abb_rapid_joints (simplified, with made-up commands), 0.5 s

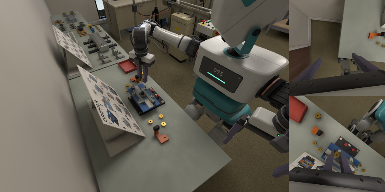R joints 116 61 -92 112 110 -104 -153, 389 -281 132, 0 0 -100, -44 90 0, 23. L joints 136 62 -100 112 -58 110 -113, 346 293 207, 0 0 -100, 23 -97 0, 128. Torso joints 264. Base. Camera 684 266 651, -32 -60 -73, -85 52 -5
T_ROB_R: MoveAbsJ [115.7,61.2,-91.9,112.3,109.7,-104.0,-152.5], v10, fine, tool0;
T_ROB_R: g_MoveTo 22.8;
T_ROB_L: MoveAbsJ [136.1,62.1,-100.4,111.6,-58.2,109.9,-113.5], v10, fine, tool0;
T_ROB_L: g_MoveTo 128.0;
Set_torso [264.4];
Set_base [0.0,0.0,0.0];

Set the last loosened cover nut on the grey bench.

T_ROB_R: MoveAbsJ [117.2,68.6,-97.0,110.2,106.0,-103.8,-105.7], v150, fine, tool0;
T_ROB_R: g_MoveTo 0.2;
Set_base [-0.1,0.0,0.0];
